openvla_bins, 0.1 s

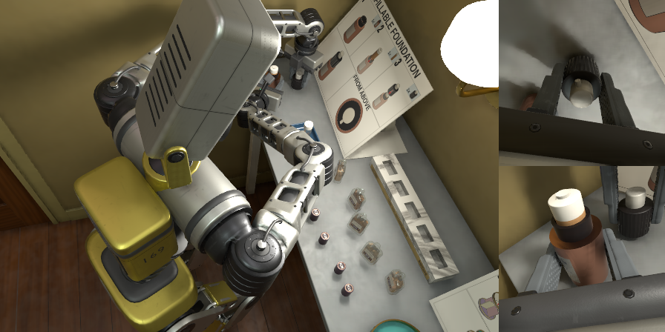R 72 -261 1265, 37 -58 72, 92 36 -17, 44. L 153 -270 1283, -6 55 83, 73 59 -34, 38. Base. Camera 943, 5 -55 -83

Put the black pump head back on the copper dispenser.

128 128 128 128 128 128 80 129 121 117 128 128 128 65 128 128 128
